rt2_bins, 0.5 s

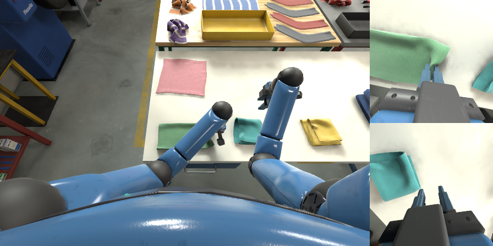R 553 -365 916, 21 0 -98, 98 -4 21, 36. L 433 -116 830, 4 9 -99, -2 -100 -9, 10. Base. Head 0 62. Camera 95 -1 1573, 47 0 -88, 0 -100 0

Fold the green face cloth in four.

0 128 128 128 128 128 128 158 126 155 166 111 113 130 238 128 128 128 128 128
